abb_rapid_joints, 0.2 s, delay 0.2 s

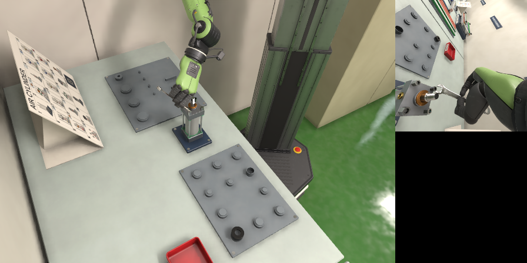R joints -30 61 113 -48 33, 394 -478 203, 11 -54 -83, 99 10 6, 0, tips 18 35 106, 19 54 107, 7 45 65, -10 42 58. Torso joints 941. Base. Camera 1066 -390 881, -64 -1 -77, -6 100 3
MoveAbsJ [-30.0,61.4,112.7,-47.7,33.0], vmax, fine, tool0;
g_MoveTo 0.0;
Set_thumb [18.4,34.9,106.4];
Set_index [19.2,54.0,107.1];
Set_middle [6.7,44.7,64.5];
Set_ring [-9.8,42.0,57.6];
Set_torso [940.8];
Set_base [0.0,0.0,0.0];

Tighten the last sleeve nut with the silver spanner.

MoveAbsJ [-27.6,57.8,112.6,-50.6,28.5], vmax, fine, tool0;
Set_thumb [19.0,38.9,104.2];
Set_index [18.9,52.1,106.1];
Set_middle [6.7,44.8,64.5];
Set_ring [-9.7,41.2,58.2];
